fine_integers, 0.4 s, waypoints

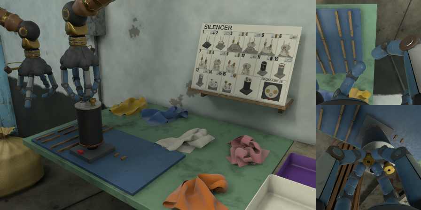R 523 28 239, 0 -1 -100, -31 -95 1, 24, tips 0 -22 179, 22 0 180, 0 21 180, -21 0 179. L 513 325 170, 0 0 -100, -70 71 0, 24, tips 0 22 163, 146 0 157, 0 -22 163, -146 0 158. Base. Camera -64 -776 540, 74 58 -33, 61 -79 0
52327,2774,23918,30968,-4952,5,2370,0,-2189,17907,2223,15,17974,46,2141,17977,-2093,32,17910,51330,32521,17046,-11974,29038,-58,2399,0,2203,16330,14593,15,15725,-12,-2156,16338,-14570,-6,15790,0,0,0

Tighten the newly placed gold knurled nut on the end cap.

52322,2849,23883,26852,-16268,35,537,0,-721,17212,87,-2,16839,-38,50,16843,-263,5,16850,51345,32476,17049,-11975,29041,-61,2413,0,2209,16327,14522,17,15794,-12,-2169,16334,-14499,-6,15782,-28,42,6
